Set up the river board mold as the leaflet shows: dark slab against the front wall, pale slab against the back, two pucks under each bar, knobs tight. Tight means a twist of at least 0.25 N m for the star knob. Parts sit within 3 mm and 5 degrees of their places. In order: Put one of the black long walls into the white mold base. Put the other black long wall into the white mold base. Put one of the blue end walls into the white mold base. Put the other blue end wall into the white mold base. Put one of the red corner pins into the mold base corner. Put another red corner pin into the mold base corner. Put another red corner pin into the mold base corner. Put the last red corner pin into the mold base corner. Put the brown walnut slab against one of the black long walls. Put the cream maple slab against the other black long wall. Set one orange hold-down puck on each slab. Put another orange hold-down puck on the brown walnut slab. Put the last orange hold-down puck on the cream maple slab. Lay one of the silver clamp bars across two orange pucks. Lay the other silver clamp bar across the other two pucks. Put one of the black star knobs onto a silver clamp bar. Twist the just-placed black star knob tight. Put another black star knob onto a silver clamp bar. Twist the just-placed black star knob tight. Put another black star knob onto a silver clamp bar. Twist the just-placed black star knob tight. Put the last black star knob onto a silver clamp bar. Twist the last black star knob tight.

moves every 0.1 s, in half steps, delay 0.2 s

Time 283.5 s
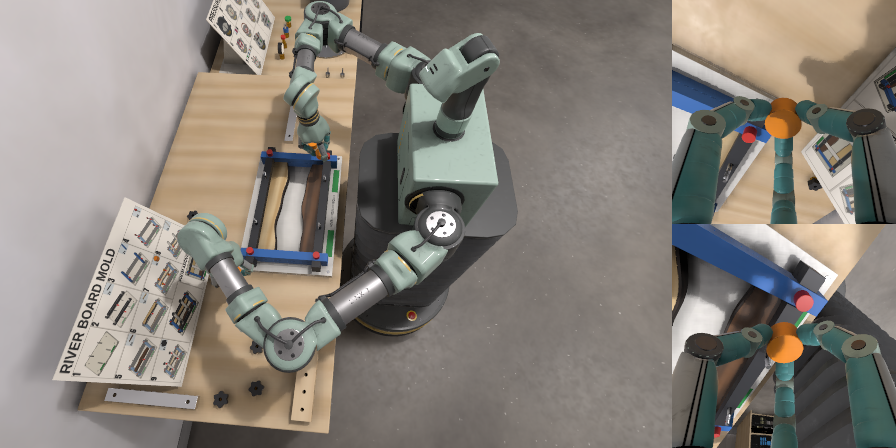C564 R485715417514599499599486493025t500480646i518511646m483511646e487656487 L432714322500600500444500417025t500520645i518489646m483490646e480665270

R485526451 L544492614
R491538466 L545494617
R496550482 L542500613
R499554493 L539510607
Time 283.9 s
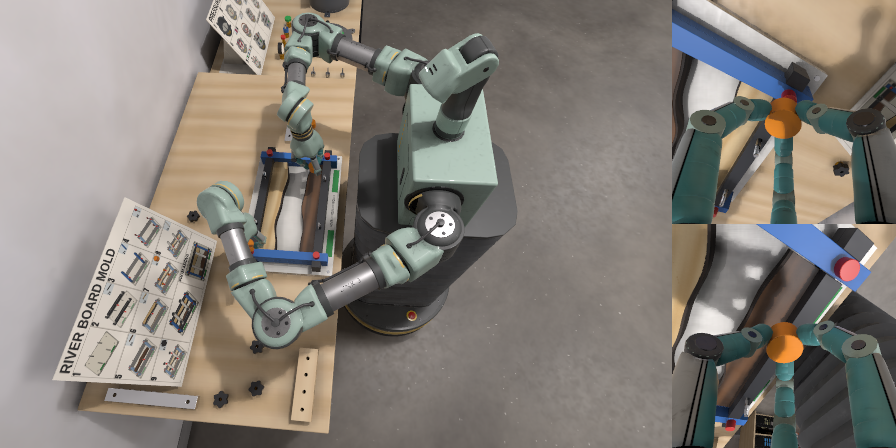C564 R480717406511599499599489493025t500480646i518511646m483511646e480657476 L439713341500600500444500417025t500520645i518489646m483490646e473667281

R503550499 L530526584
R504540500 L524542558
R503528499 L515556531
R501520498 L510562512
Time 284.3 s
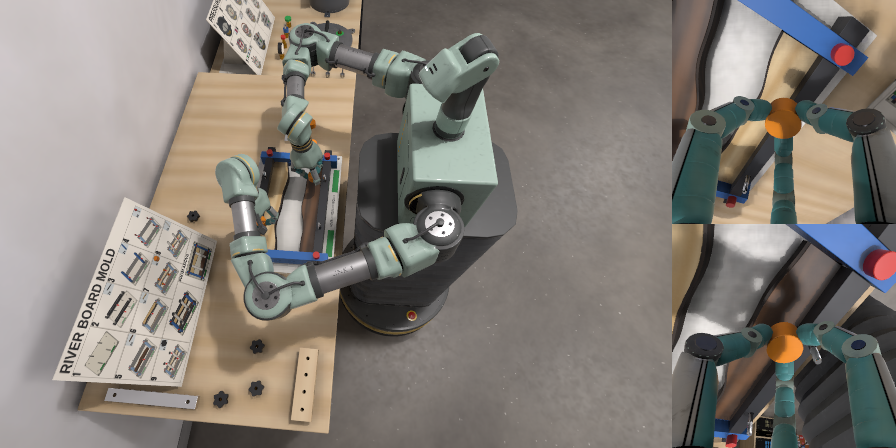C564 R480726403511599499599489493025t500480646i518511646m483511646e479663473 L445715359500600500444500417025t500520645i518489646m483490646e468669294

Rm535477470 L505556503
L503546499
L503532499
L503520499
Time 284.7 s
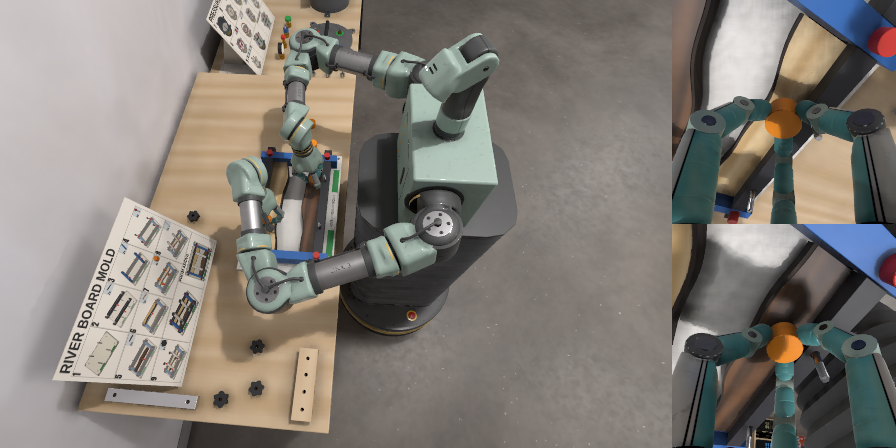C564 R480730403511599499599489493025t500480646i517511646m483511646e479666473 L447725363501600500444501417025t500520645i518489646m483490646e468676297

L504510500
hold
hold
hold
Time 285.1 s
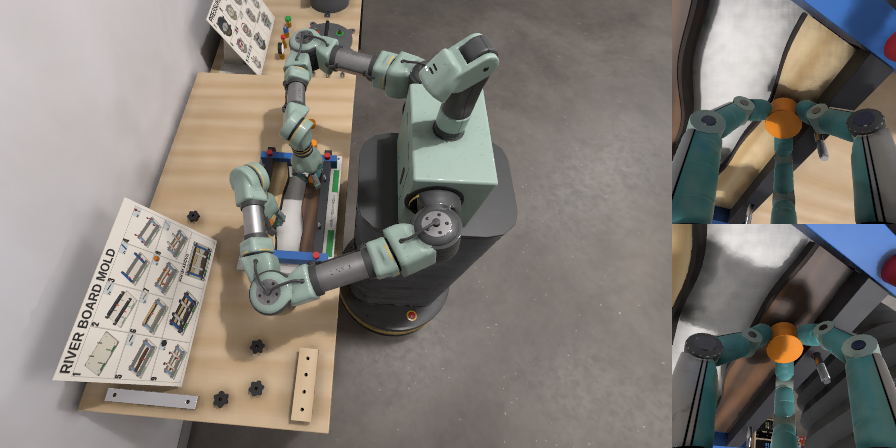C564 R479730403511599499599489493025t500480646i517511646m483511646e479666473 L447730363501600500444501417025t500520645i518489646m483490646e468679297

R504500502 L498500499t500473484i463521469
R505502503 L496500498
R506504501 L495502497
R504506500 L495502497
R503506499 L496504498
